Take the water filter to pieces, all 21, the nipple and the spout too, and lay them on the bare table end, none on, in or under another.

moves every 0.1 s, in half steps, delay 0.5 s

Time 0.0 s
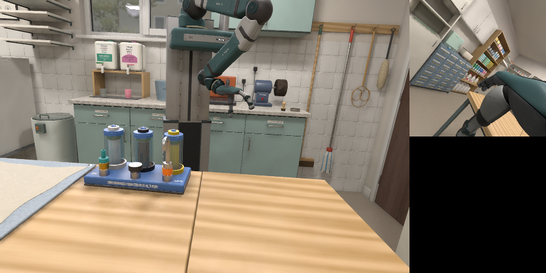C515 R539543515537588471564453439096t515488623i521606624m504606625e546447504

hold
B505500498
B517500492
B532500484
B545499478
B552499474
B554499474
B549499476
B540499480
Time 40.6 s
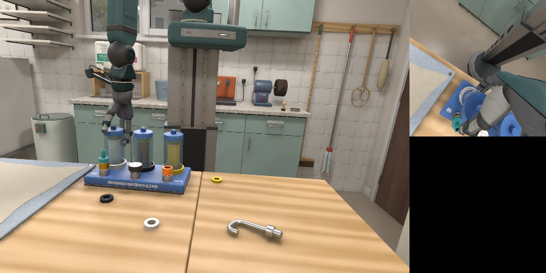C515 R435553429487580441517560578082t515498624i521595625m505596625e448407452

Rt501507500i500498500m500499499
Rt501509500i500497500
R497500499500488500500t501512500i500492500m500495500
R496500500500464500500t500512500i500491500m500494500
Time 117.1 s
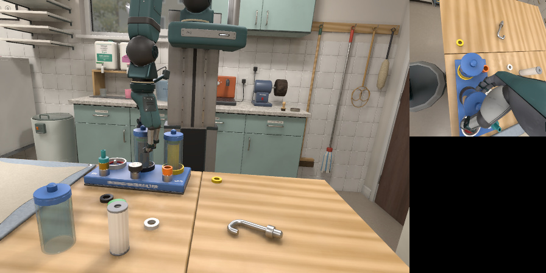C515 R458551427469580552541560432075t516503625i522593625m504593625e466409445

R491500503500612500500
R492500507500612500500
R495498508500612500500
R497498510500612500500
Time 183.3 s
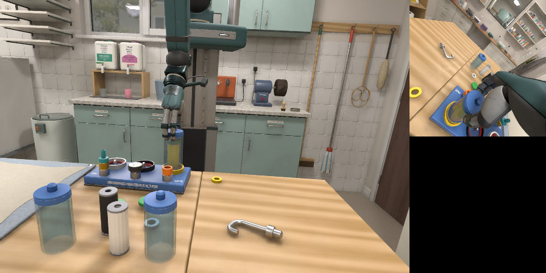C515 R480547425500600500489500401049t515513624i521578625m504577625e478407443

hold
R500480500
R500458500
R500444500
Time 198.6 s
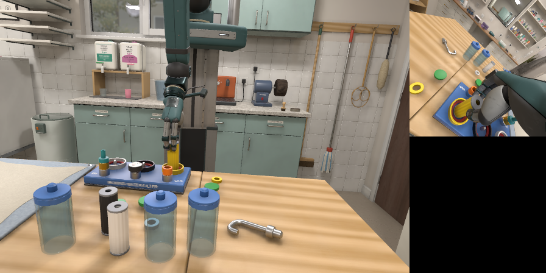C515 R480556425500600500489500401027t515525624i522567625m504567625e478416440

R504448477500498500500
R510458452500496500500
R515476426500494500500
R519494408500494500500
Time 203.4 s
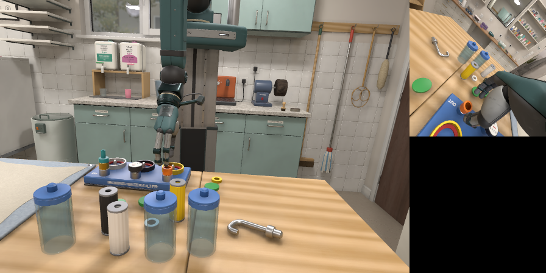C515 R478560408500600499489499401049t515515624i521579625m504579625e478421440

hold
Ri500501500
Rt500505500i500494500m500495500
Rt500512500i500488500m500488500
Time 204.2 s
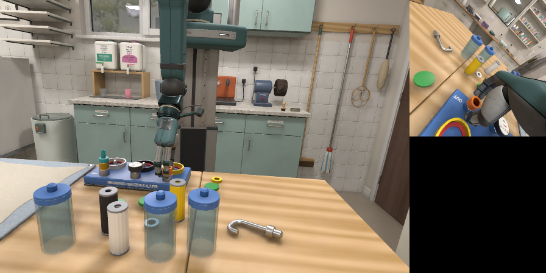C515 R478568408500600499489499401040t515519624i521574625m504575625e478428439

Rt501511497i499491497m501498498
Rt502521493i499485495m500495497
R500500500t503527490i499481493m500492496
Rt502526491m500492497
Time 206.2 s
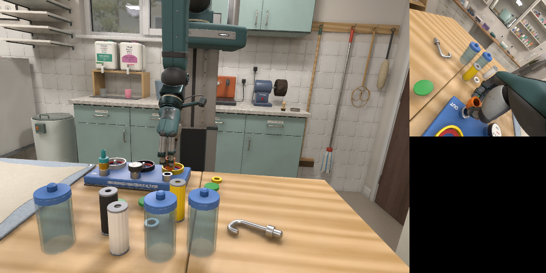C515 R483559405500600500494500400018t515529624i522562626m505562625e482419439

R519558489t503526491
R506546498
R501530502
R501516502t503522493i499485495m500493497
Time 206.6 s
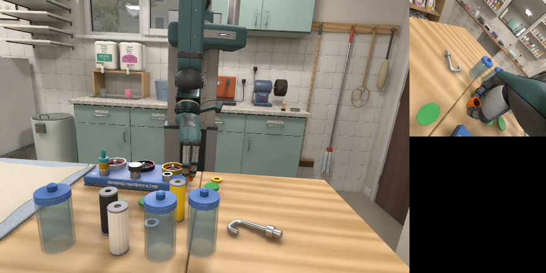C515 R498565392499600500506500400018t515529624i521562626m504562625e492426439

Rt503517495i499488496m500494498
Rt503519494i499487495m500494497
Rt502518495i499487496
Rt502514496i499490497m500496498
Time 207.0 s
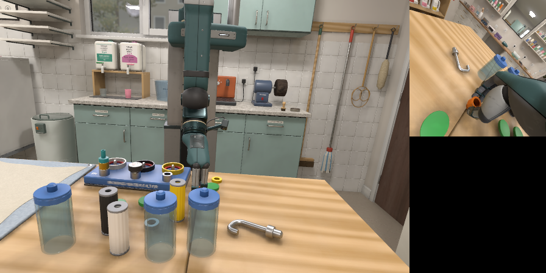C515 R501575391500600500507500400018t515529624i521562626m504562625e494436438

Rt501505499i500497499m500499500
R500502500t500499500i500501500m500501501
Rt500497500i500503500m500503500
R500500500t500496500i500505500m500505500
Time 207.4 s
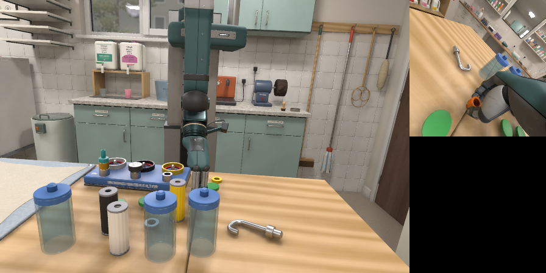C515 R501576391500600500507500400018t516529624i521562626m504562625e494437438

R499496498t500484499i500518499m500518499
R499490498t500487500i500516500m501516500
R498478501i500510500
R500462500t500498500
R500446500
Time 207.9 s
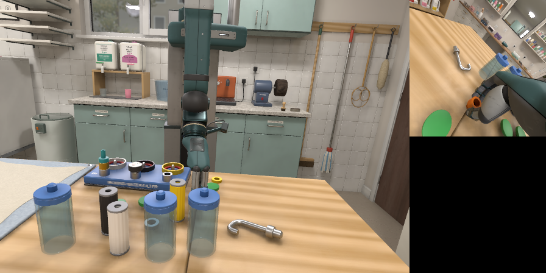C515 R501576391500600500507500400025t516525625i521566626m503565625e494437438

R499436503
R488432507500502500500
R470434511500506500500
R446444522502510499500
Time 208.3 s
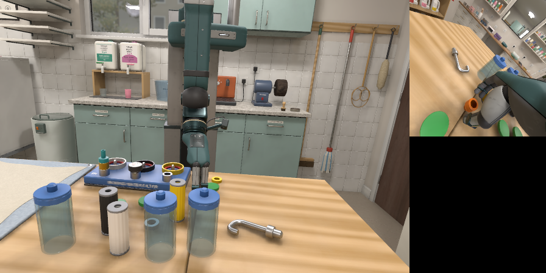C515 R501571391500600500507500400053t515513624i522581626m504580625e494432438

R426456531502516499500
R413470536500520500500
R409480536500520500500
R407486537501520502500
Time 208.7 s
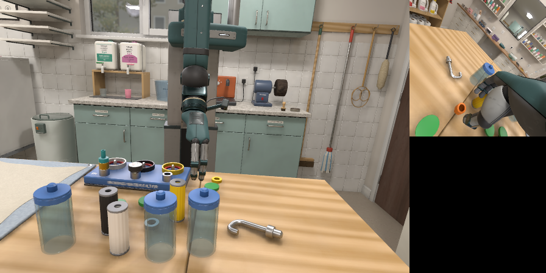C515 R498556392500600499505499400053t515513624i522581626m504581625e491418440

R406494539503522501500
R407500537500522500500
R414506534500520500500
R435514526500516500500
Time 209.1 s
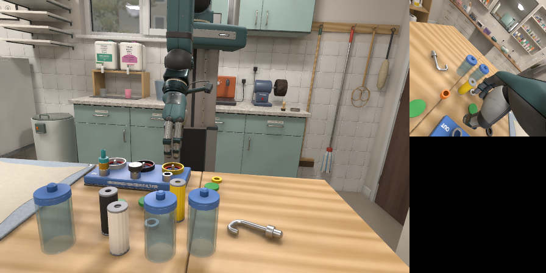C515 R480549400500600499491499400053t515513624i522581626m504581625e480409442

R459520517500510500500
R480514510
hold
hold
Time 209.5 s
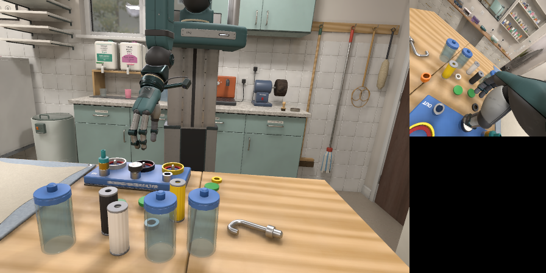C515 R462549408500600500475500403053t515513624i522581626m504581625e467408444

R498500501500500500500
R497500499
hold
hold
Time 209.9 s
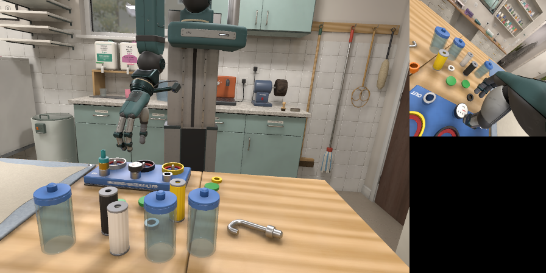C515 R456551410500600500471500404053t515513624i522581626m504581625e463411445

hold
R501520502
R501542504
R501558502
R500564500
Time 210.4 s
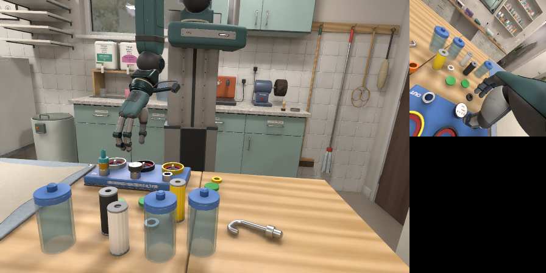C515 R456551410500600500471500404053t515513624i522581626m504581625e463411445

R501554502
R501536502500500500500
R500518500
hold
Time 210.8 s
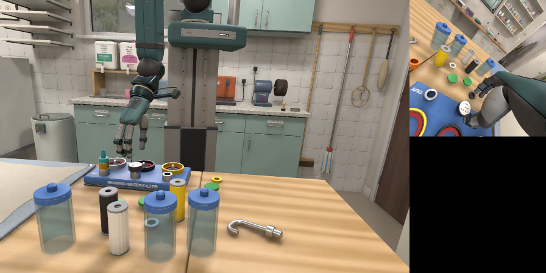C515 R456559410500600500471500404053t515513624i522581626m504581625e462419443

hold
hold
Rt500513500i500488500m500488500
hold
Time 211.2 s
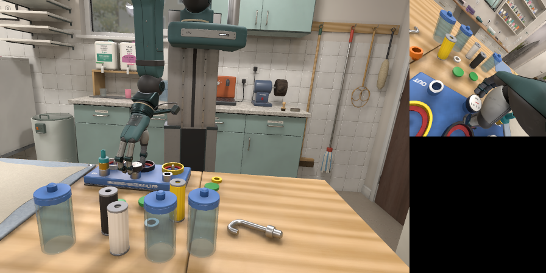C515 R456568410500600500471500404053t515513624i522581626m504581625e462427442

Rt500512500i500487500m500488500
Rt500505500i499498499m500495500
Rt500504499i499495499m500499500
Rt501514496i499489497m500497498
Rt502523493i499483495m500493497
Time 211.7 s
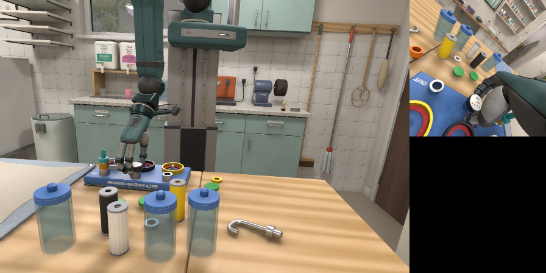C515 R456568410500600500471500404035t515522624i522572626m504572625e462427442

Rt502525492i499481494m500492497
Rt502525492i499480494m500491497
hold
R498500501
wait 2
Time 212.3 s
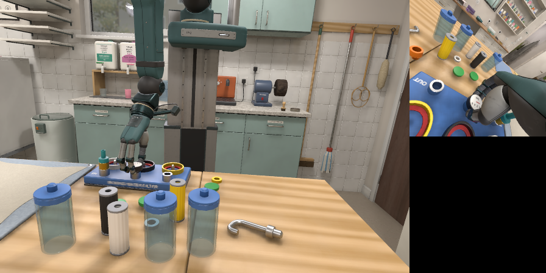C515 R456568410500600500471500404030t515524624i521570625m504569625e462427442

R498492501
R498486501
R500480500
R500480500
R500482500
R499480496
R492474484
R483470466500502500500
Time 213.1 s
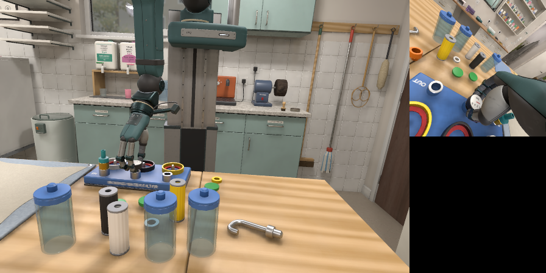C515 R456565410500600500471500404030t515524624i521570625m504569625e462425442

R471478438
R461494418500502500500
R458510409500502500500
R458522409500502500500
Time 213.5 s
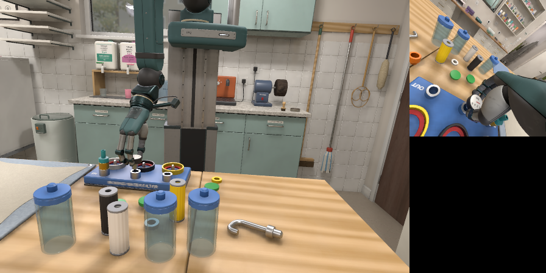C515 R455561409500600500471500404029t515525624i521569625m504569625e462420443

R460534415500502500500
R463544422
R473552444498502501500
R484554468
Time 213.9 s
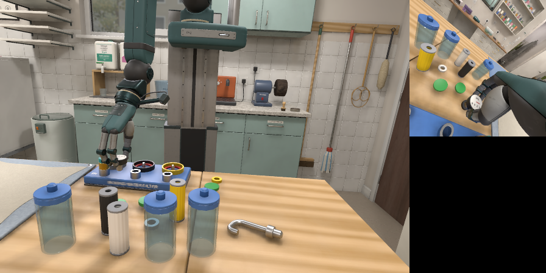C515 R448559392500600500469500405030t515524624i521569625m504569625e461422443

R493544488
R497530499
R498516501
Ri499483495
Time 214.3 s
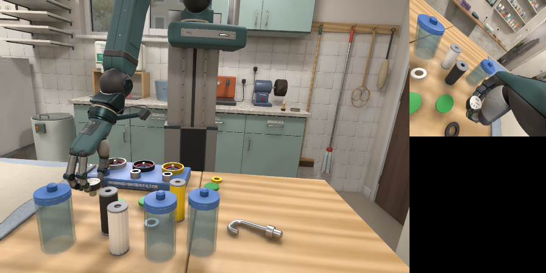C515 R440568376500600501468501405029t515524624i521569625m503569625e459438443

R501508502
hold
Rt502520495i499487497m501494499
Rt501507499i500496499m500498500
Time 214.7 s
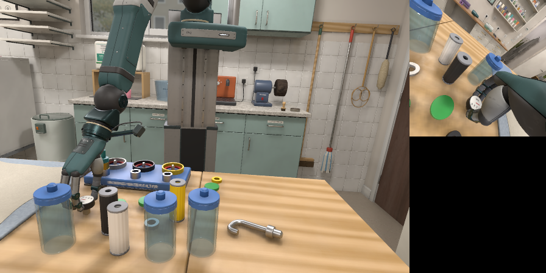C515 R439575374500600500467500405029t515524624i521568625m504568625e459446444

R501510502t500499500i500501500m500501500
Rt500497500i500503500m500503500
R500506500t500496500i500505500m500505500
R500498500t500490500i500511500m500512500
R501490502t500492500i500509500m500509500
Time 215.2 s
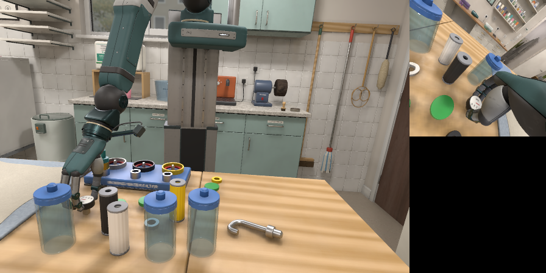C515 R439575374500600500467500405030t515524624i521569625m504569625e459446444

R501476502t500495500
R499460503
R498446511500502500500t501500500
R495436527
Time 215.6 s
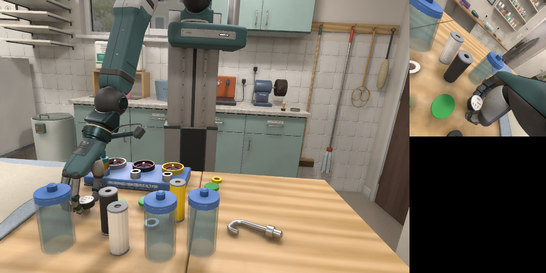C515 R439576374500600500467500405039t515519624i521573625m504573625e459446444

R492438554502506499500
R490444576502508499500
R486454590500508500500
R484464595500510500500
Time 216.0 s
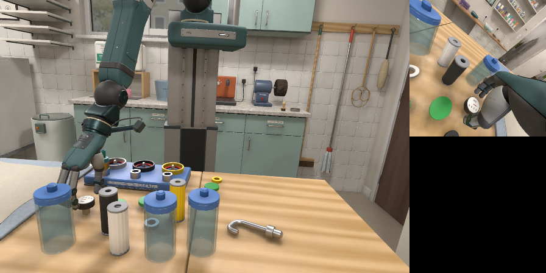C515 R439569375500600500467500406053t515513624i521580625m504581625e459437443

R487474597502512499500
R485484593502512499500
R488498573502508499500
R492508548502506499500
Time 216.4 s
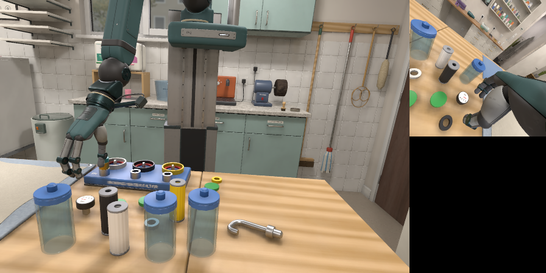C515 R437556388500600499463499407053t515513624i521581625m504581625e455419445

R494508524
R498504507
hold
hold
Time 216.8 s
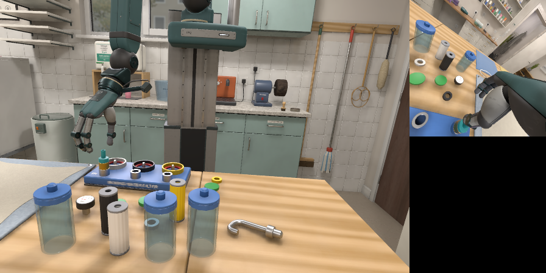C515 R434551408500600499455499411053t515513624i521581625m504581625e450412450

hold
R498516501t500505500i500495500m501495500
R498532501
R500540500t500501500i500499500m501500500
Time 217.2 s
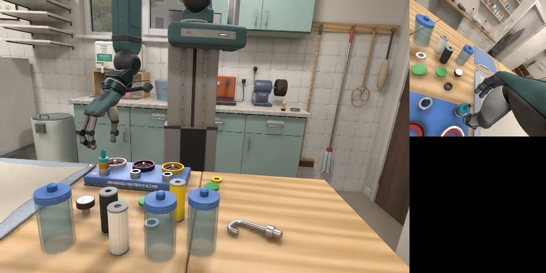C515 R434552412500600500454500411053t515513624i521581625m504581625e449412450

R500544500t500506500i500497500m500499500
R500538500t500499500i500499500m499500500
R500526500t500505500i500496500m500497500
R500512500t500499500i499500500m500499500
Ri500501500m500499500
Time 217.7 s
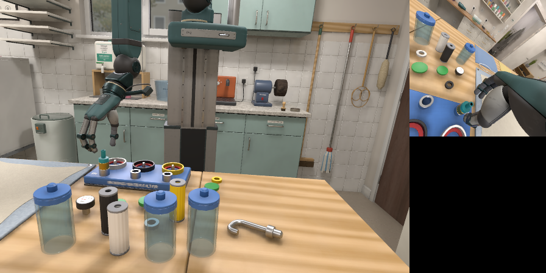C515 R434557412500600500454500411045t515517624i521576625m504577625e448418449

R500500500i500501500
hold
Rt500506500i500494500m500494500
Rt500512500i500488500m500488500
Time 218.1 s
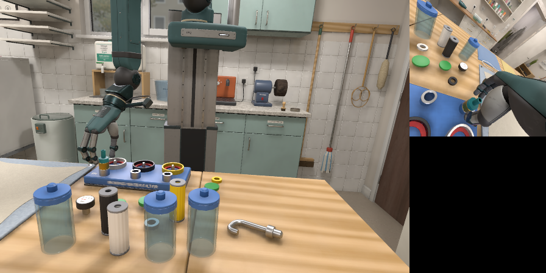C515 R434564412500600500454500411041t516519624i521574625m504576625e448424448

Rt500512500i500488500m500488500
Rt500511500i500489500m500489500
Rt500499500i500499500m500495500
Rt500504498i500495498m500499499
Rt501515495i499489496m500497498
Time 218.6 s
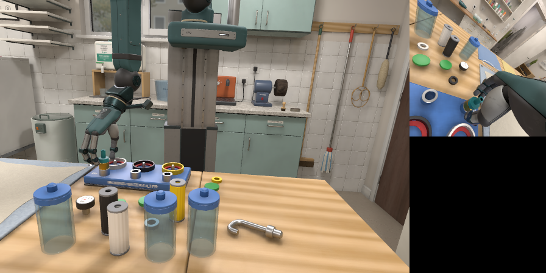C515 R434564412500600500454500411031t515523624i521570626m504570625e448424448

Rt501520494i499486496m500495498
Ri499486496m500495498
Ri499485495
Rt502519494m501494497
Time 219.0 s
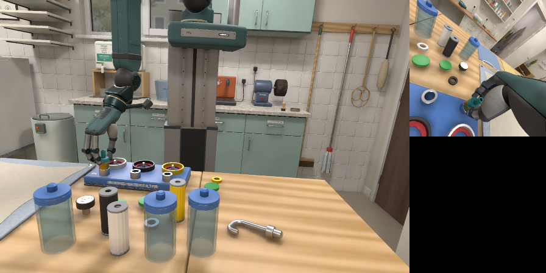C515 R434564412500600500454500411021t515527625i521565626m504562626e448424448

hold
Rt502520494i499484495
Rt502521493
R500492500
R500484500
R500478500t502523492i499482493m500493497
R501482502
R500482500t502524491
R502480499500498500500
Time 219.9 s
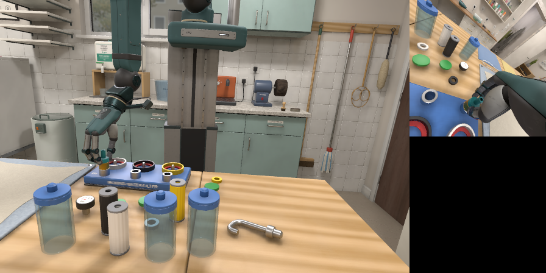C515 R434564412500600500454500411019t515529624i521564626m504562625e448423448

R516472496500496500500t503525491i500482493
R533466490500492500500
R561470482500484500500
R586476473500478500500
